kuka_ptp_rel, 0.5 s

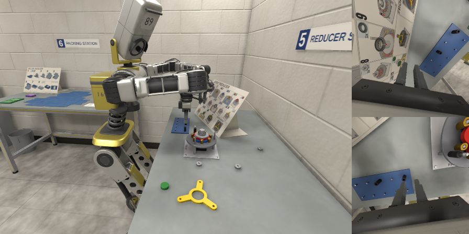R joints 97 3 -104 101 -85 76 99, 332 63 89, 0 0 -100, -4 -100 0, 23. L joints 98 53 -97 102 -85 89 -28, 449 243 148, 0 -1 -100, -97 -23 1, 18. Torso joints 382. Base. Camera 275 -854 485, 0 93 -38, 100 0 1

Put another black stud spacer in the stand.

R: PTP_REL {A1 -2.83, A2 -4.25, A3 -1.97, A4 -4.69, A5 -1.81, A6 -1.33, A7 1.56}
L: PTP_REL {A1 -0.49, A2 3.01, A3 0.28, A4 -3.11, A5 -0.34, A6 0.43, A7 -8.88}
